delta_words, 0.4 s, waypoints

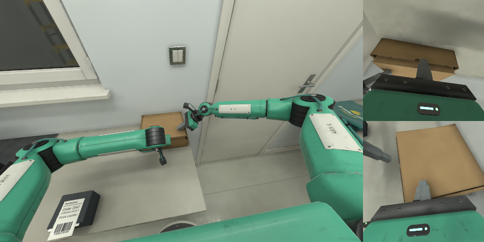R -14 533 503, -70 71 3, -6 -9 99, 0. L -114 539 391, -8 87 49, -99 -1 -16, 0. Base. Camera 650, 0 69 73, 100 0 0

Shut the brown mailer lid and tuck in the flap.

R down 10 near 1 tipaway 0 open 3 L left 2 up 3 near 10 open 2 B500500500
